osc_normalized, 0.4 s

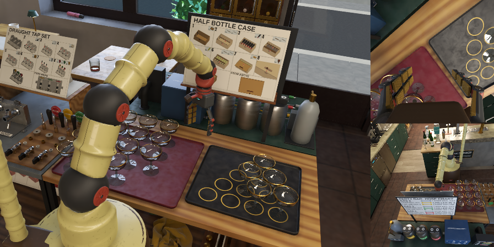R 669 -220 162, 0 -1 -100, -64 -77 1, 110. Camera -522 -349 944, 83 14 -54, 21 -98 7

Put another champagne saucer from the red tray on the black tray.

[0.169, 0.547, -0.046, -0.002, 0.001, -0.245, -0.66]
